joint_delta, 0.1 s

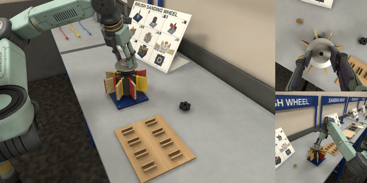R joints -91 109 61 115 76 97 -60, 618 211 1033, 27 16 -95, 50 -87 0, 50. Torso joints 600. Base. Camera 367 -442 1396, 34 73 -60, 90 -43 -2

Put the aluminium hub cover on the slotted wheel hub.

R495494507511504496498484 B500500500
